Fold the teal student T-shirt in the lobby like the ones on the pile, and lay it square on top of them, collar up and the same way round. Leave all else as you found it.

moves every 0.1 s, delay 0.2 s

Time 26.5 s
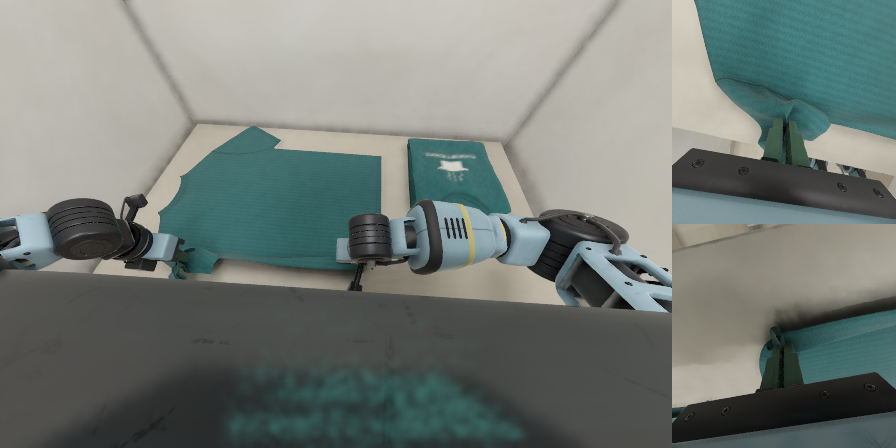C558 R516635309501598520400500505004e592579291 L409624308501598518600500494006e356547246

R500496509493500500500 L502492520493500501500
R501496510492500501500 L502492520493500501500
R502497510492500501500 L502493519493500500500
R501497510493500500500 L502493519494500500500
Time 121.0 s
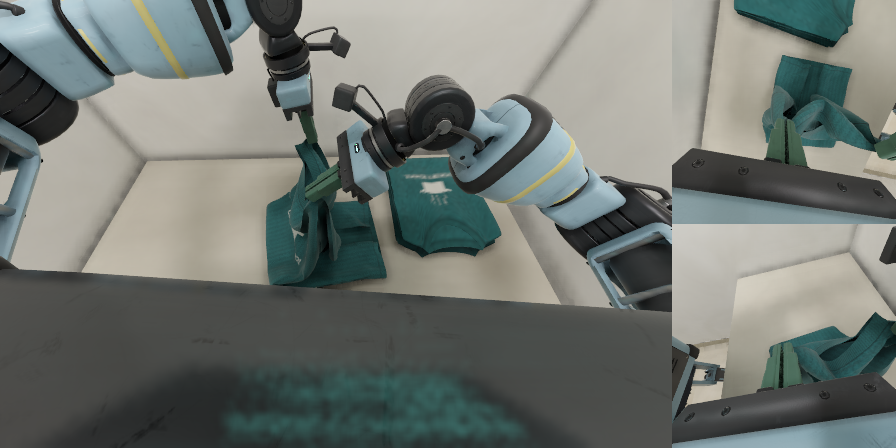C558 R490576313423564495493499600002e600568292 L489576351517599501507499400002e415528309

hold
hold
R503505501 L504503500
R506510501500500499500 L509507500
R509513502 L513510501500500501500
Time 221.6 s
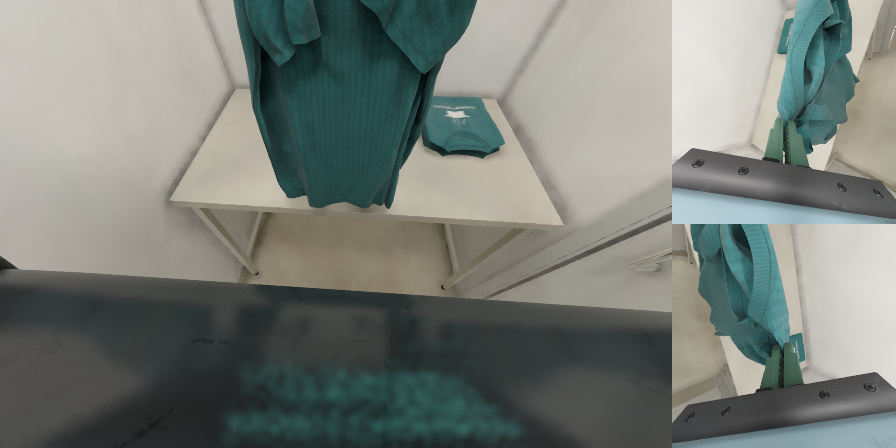C558 R534490351491576564499435576004e591495285 L482489350531573561500564423004e409497294

hold
hold
hold
hold
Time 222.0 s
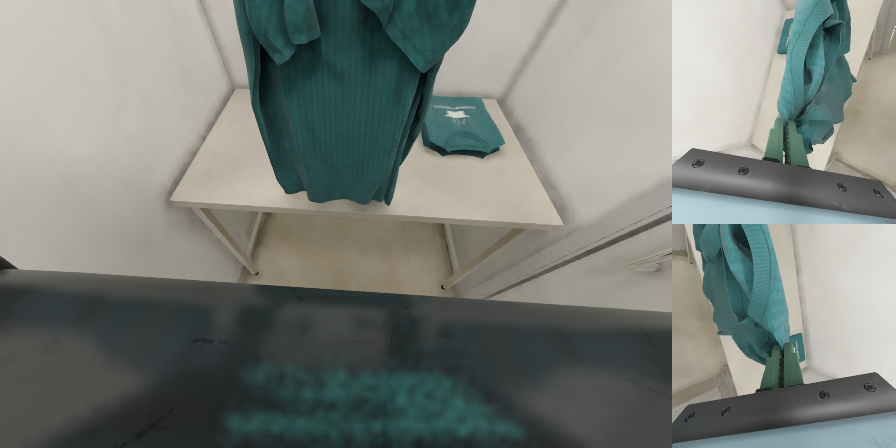C558 R534490351491576564499435576004e591495285 L482489350531573561500564423004e409497294

hold
hold
hold
hold
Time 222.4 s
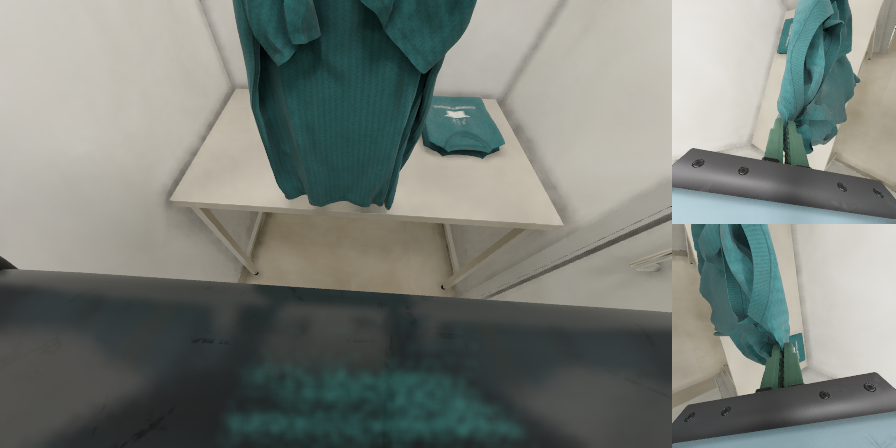C558 R534490351491576564499435576004e591495285 L482489350531573561500564423004e409497294

hold
hold
hold
hold
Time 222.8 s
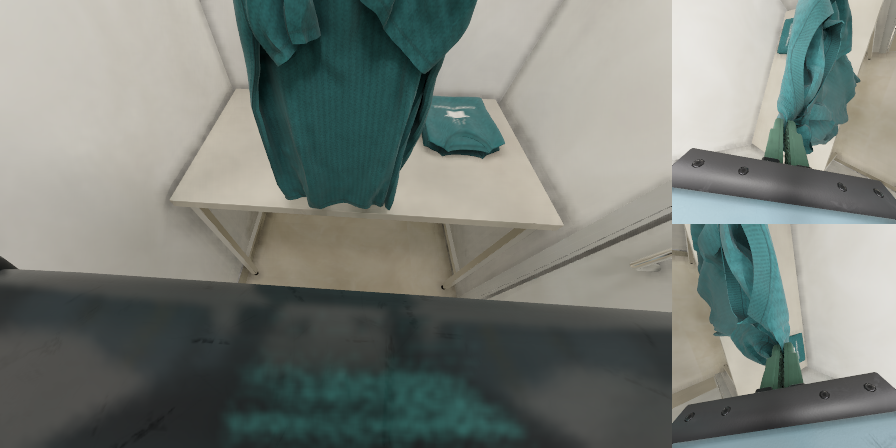C558 R534490351491576564499435576004e591495285 L482489350531573561500564423004e409497294

hold
hold
hold
hold
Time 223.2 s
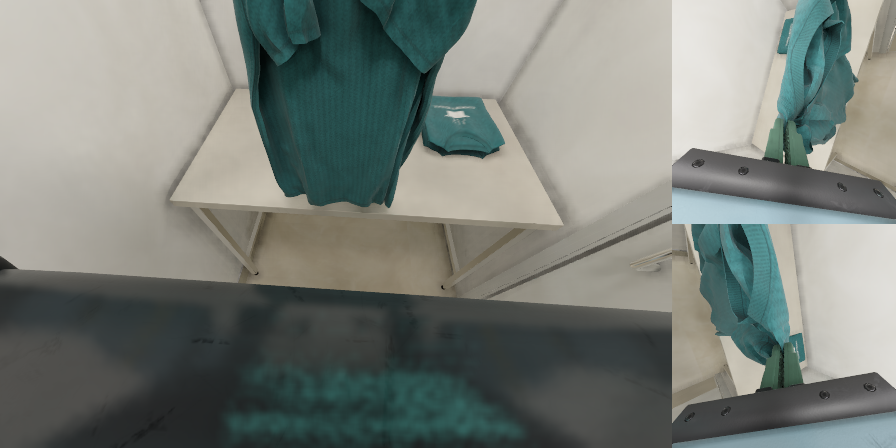C558 R534490351491576564499435576004e591495285 L482489350531573561500564423004e409497294

hold
hold
hold
hold
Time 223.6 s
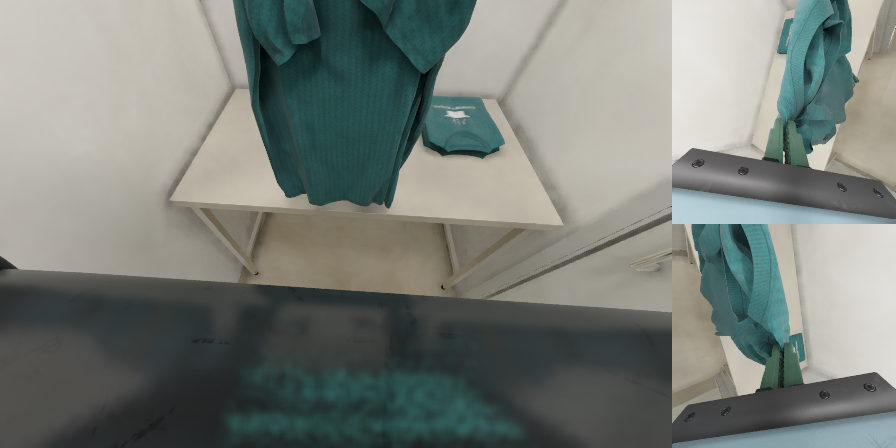C558 R534490351491576564499435576004e591495285 L482489350531573561500564423004e409497294

hold
hold
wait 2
R497501492499501501500 L498501494500501500500
R494502484 L495502488499502499500
